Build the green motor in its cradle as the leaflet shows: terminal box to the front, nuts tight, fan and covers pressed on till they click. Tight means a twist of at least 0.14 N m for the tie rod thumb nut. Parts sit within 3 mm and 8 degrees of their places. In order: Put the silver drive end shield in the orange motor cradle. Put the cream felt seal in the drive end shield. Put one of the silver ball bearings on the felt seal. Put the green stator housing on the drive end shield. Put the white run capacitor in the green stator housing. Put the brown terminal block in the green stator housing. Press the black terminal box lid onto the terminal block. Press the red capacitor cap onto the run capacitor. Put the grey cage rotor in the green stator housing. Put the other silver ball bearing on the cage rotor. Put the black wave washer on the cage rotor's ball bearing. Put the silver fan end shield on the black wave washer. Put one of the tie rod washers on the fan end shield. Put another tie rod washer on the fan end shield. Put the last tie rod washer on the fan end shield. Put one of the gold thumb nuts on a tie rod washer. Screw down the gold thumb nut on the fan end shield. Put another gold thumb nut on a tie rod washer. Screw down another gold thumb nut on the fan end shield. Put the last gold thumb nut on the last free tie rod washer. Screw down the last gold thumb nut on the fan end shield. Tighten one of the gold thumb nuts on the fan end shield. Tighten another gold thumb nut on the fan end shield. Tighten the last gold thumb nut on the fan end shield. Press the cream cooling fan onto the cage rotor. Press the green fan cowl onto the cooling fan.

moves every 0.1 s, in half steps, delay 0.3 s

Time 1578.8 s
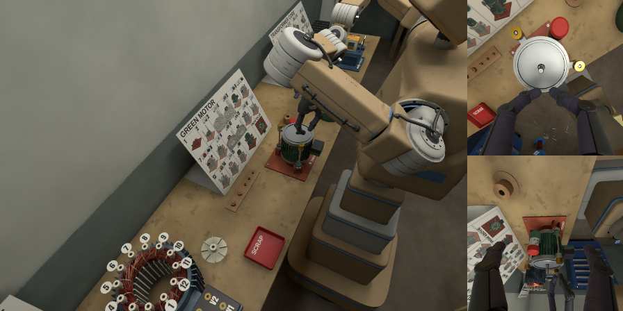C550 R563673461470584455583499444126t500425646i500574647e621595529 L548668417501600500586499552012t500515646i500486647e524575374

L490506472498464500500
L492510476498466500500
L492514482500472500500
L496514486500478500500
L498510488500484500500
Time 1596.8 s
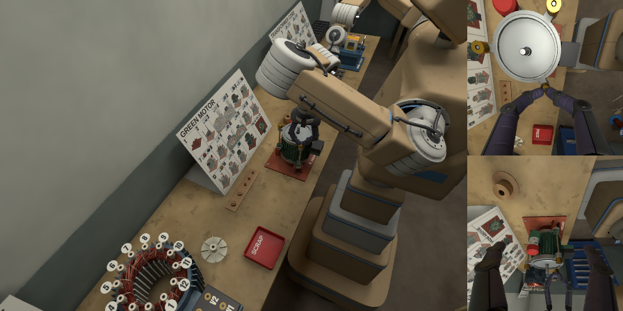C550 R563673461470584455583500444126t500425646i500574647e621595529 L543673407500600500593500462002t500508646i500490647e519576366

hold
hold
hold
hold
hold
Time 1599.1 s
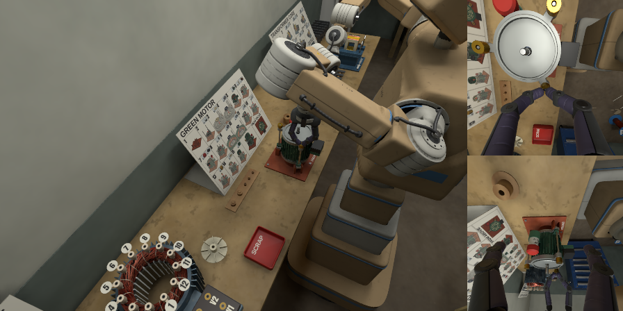C550 R563673461470584455583500444126t500425646i500574647e621595529 L543673407500600500593500462001t500509646i500491647e519576366

hold
hold
hold
hold
hold
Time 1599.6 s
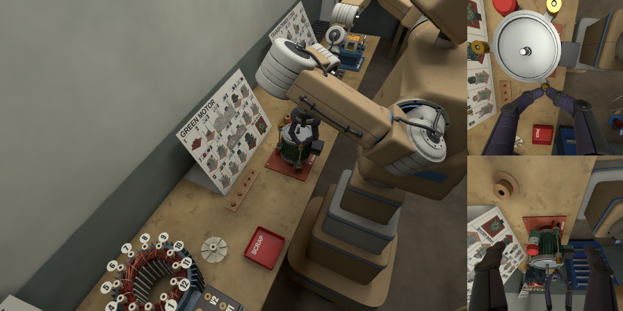C550 R563673461470584455583500444126t500425646i500574647e621595529 L543672407500600500593500462001t500508646i500491647e519576366

hold
hold
hold
hold
hold
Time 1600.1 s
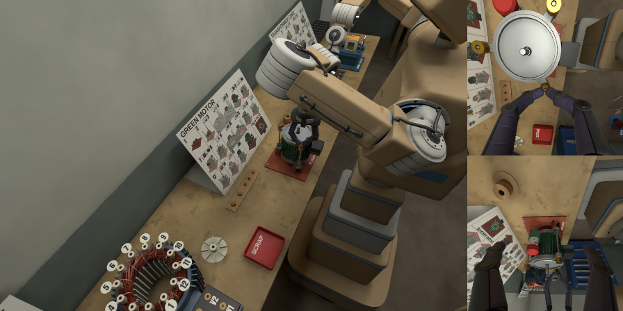C550 R563673461470584455583499444126t500425646i500574647e621595529 L543673407500600500593500462001t500509646i500491647e519576366

hold
hold
hold
hold
hold
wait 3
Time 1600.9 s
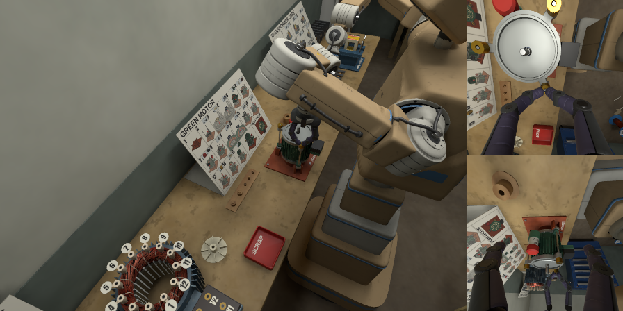C550 R563673461470584455583500444126t500425646i500574647e621595529 L543673407500600500593500462001t500509646i500491647e519576366

hold
hold
hold
hold
hold
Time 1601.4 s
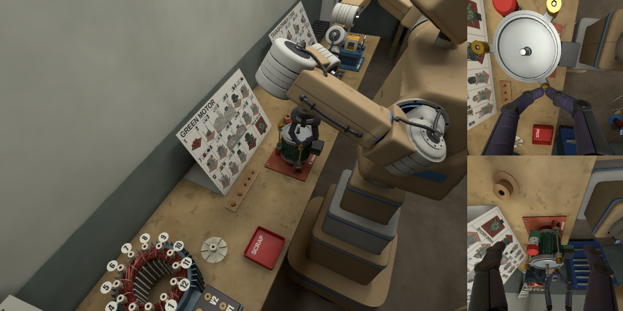C550 R563673461470584455583500444126t500425646i500574647e621595529 L543673407500600500593500462001t500509646i500491647e519576366

hold
hold
hold
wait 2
Li500502499
hold
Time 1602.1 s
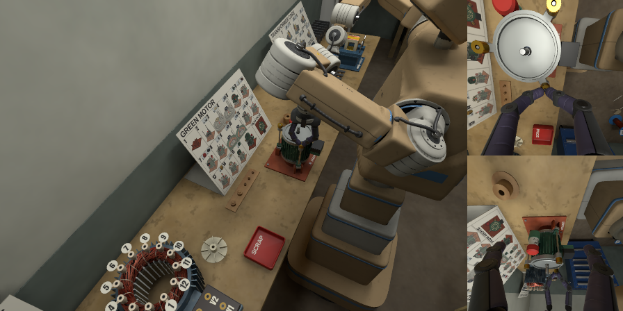C550 R563673461470584455583500444126t500425646i500574647e621595529 L543672407500600500593500463001t500509646i500491647e519576366

hold
Li500502500
hold
Li500503500
Li500504500
Li500503500
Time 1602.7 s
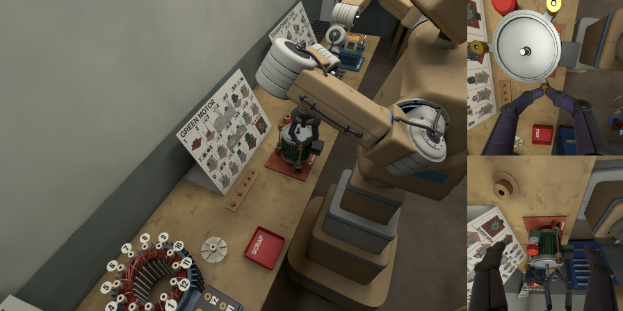C550 R563673461470584455583500444126t500425646i500574647e621595529 L544673407500600500593500463001t500508646i500491647e519576366

hold
Li500502499
hold
hold
hold
hold
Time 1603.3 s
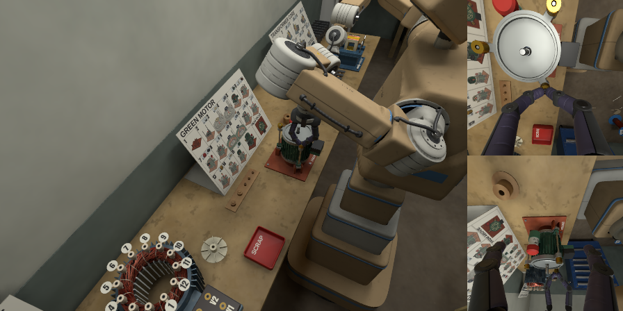C550 R563673461470584455583500444126t500425646i500574647e621595529 L543673407500600500593500463001t500508646i500491647e519576366

hold
hold
Li500502500
hold
hold
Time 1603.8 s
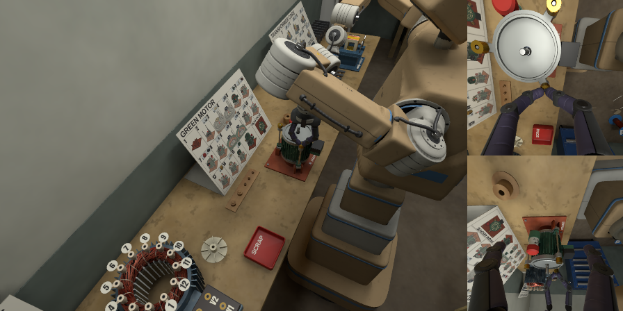C550 R563673461470584455583500444126t500425646i500574647e621595529 L543673407500600500593500463001t500508646i500491647e519576366

Li500503500
hold
hold
Li500502499
hold
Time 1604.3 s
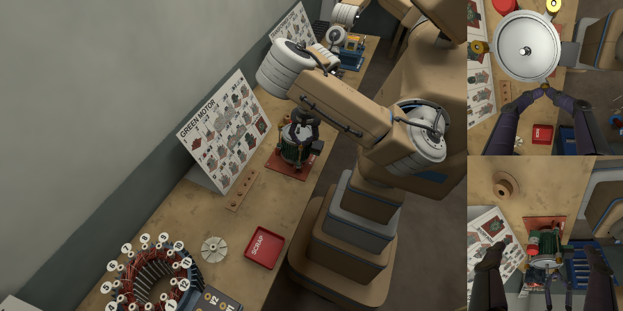C550 R563673461470584455583500444126t500425646i500574647e621595529 L543673407500600500593500463001t500509646i500491647e519576366

hold
hold
Li500502500
hold
hold
L500500498t500503500i500498500
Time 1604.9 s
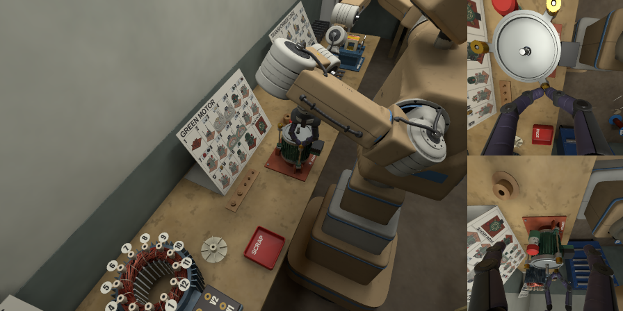C550 R563673461470584455583500444126t500425646i500574647e621595529 L543673407500600500593500462001t500509646i500491646e519576366

L498488496500500500500t500516500i500486500
L496476488500492500500t500517500i500483500
L492468480500484500500i500487500
L484464470502474500500i500494500
L471470460500466500500t500501500
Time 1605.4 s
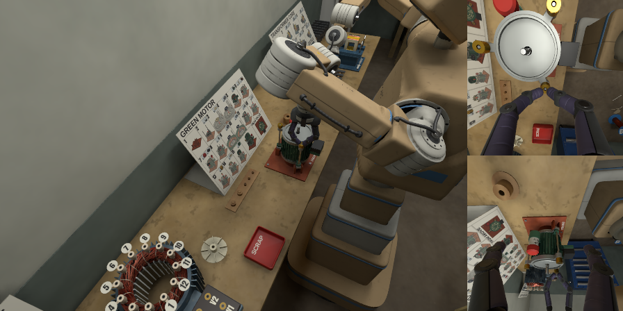C550 R563673461470584455583499444126t500425646i500574647e621595529 L543671407500600499593500463017t500518646i500484647e519574365

L459484451500460500500
L451500447500460500500
L445508445500460500500
L441510447500460500500
L443512447500460500500
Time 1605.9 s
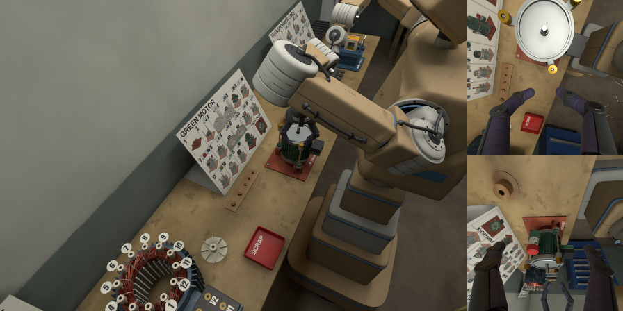C550 R563673461470584455583500444126t500425646i500574647e621595529 L536665398500600500599500490034t500526646i500475647e516572350

L443512445498460500500e493516442
L443510445498462502500e497512444
L445506447500462502500
L445508447500460502500
L443512447500460500500
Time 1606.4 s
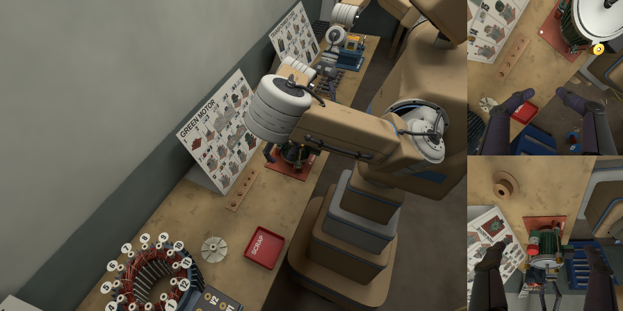C550 R563673461470584455583500444126t500425646i500574647e621595529 L520669384501600500597499526034t500526646i500475647e513577333

L441518445498462500500
L439522443498462502500
L439528441500464502500
L437532439500466502500
L437536439500468502500
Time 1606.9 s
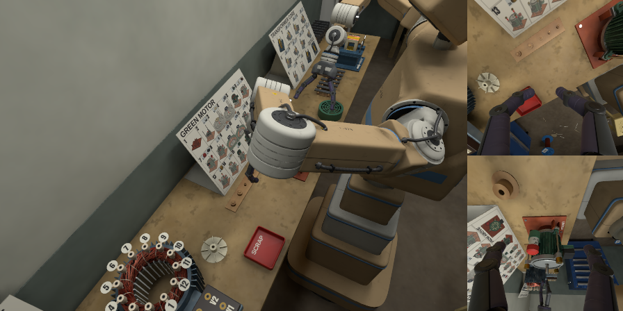C550 R563673461470584455583500444126t500425646i500574647e621595529 L506672372502600500584499555034t500526646i500475647e513582322

L435540439500468502500e500524484
L435540439500468502500
L435536441498468502500
L435538439498466502500e492540496
L435540441500468502500
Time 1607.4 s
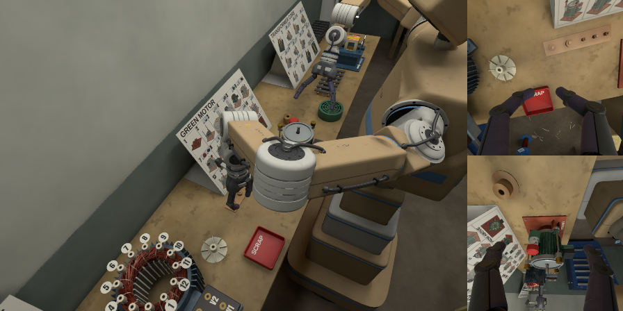C550 R563673461470584455583500444126t500425646i500574647e621595529 L488682355502600501561499579034t500526646i500475647e513591312

L437542445500468502500
L443544451500470502500e486544518
L459552465500476504500
L480556476500482502500
L492550486500488502500
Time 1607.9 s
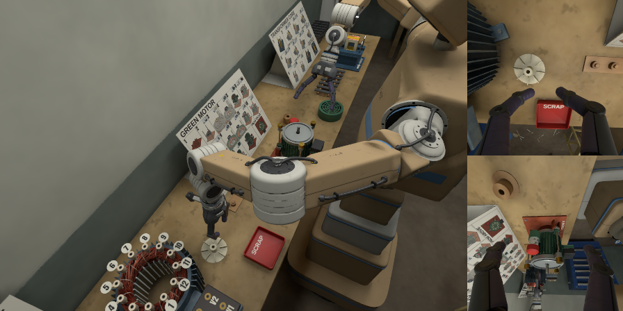C550 R563673460470584455583500444126t500425646i500574647e621595529 L470694339502600500535499594034t500526646i500475647e511601313

L498538494500492502500
L502518498
L504504500
hold
hold
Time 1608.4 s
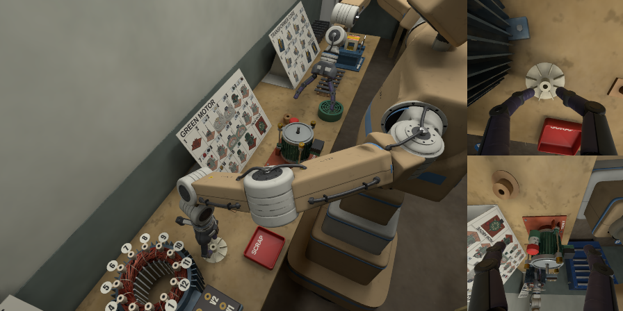C550 R563673460470584455583500444126t500425646i500574647e622595529 L465706334502600501522499598034t500526646i500475647e510609316

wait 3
L504494504
hold
L504496504
hold
hold
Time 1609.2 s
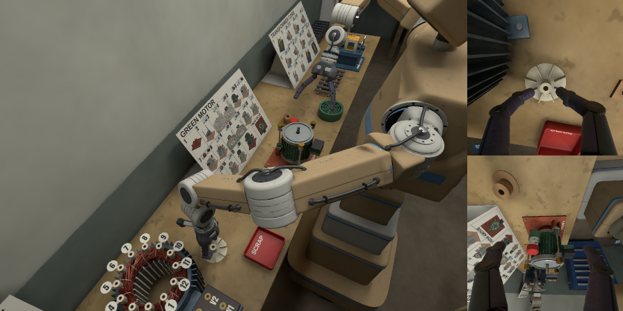C550 R563673461470584455583500444126t500425646i500574647e621595529 L465707334501600501522499597034t500526646i500475647e510608315

L504502500t500498500i500502500
L504508500t500497499i500506498
L502512500t500498500i500502500
L502514502t500497500i500504499
L502512502t500501501i500499501
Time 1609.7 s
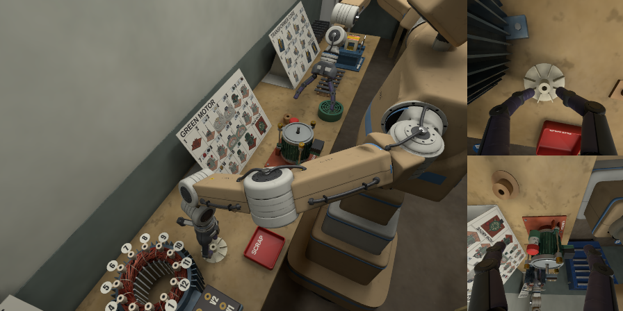C550 R563673461470584455583500444126t500425646i500574647e621595529 L466707334501600501522499597032t500525646i500476647e510609316

L502510500t500501500
Lt500501500
Li500499500
hold
hold
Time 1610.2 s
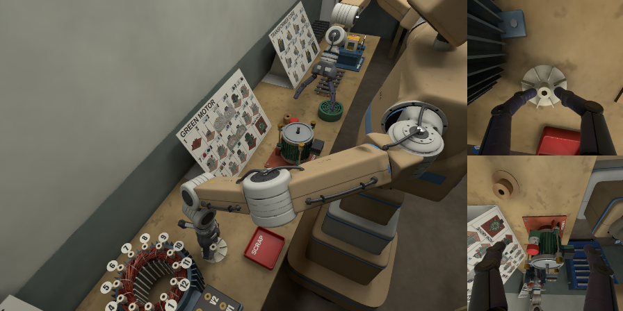C550 R563673461470584455583500444126t500425646i500574647e621595529 L465711334501600501522499597029t500524646i500478647e509611317

hold
L502498502t500496500i500505500
L502500502
Lt500496500i500505500
Lt500496500i500505500
Lt500496500i500505500
Lt500495500i500505500
